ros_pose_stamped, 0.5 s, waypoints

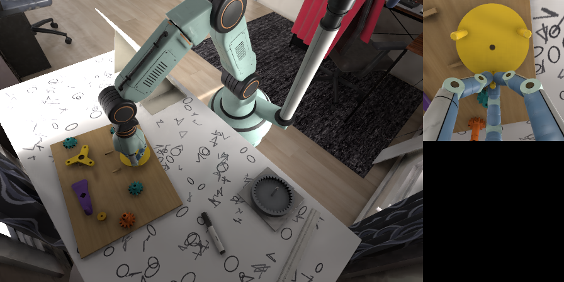R 443 -136 70, 0 0 -100, -31 95 0, 2, tips 0 -10 147, 7 4 146, -8 5 147. Base. Camera 686 252 753, -54 -26 -80, -54 84 9
pose: {position: {x: 0.4433, y: -0.1356, z: 0.0701}, orientation: {x: -0.158, y: 0.987, z: 0.000, w: 0.001}}
gripper: {position: 0.0024}
thumb: {thumb_x: 0.0000, thumb_y: -0.0096, thumb_z: 0.1469}
index: {index_x: 0.0072, index_y: 0.0041, index_z: 0.1464}
middle: {middle_x: -0.0081, middle_y: 0.0053, middle_z: 0.1470}
base: {forward: 0.0000, left: 0.0000, turn_left: 0.000}

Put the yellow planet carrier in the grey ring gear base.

pose: {position: {x: 0.4395, y: -0.1250, z: 0.0891}, orientation: {x: -0.156, y: 0.988, z: 0.002, w: 0.003}}
gripper: {position: 0.0000}
thumb: {thumb_x: 0.0000, thumb_y: 0.0028, thumb_z: 0.1399}
index: {index_x: -0.0060, index_y: -0.0037, index_z: 0.1374}
middle: {middle_x: 0.0070, middle_y: -0.0060, middle_z: 0.1371}
base: {forward: 0.0004, left: 0.0002, turn_left: 0.000}
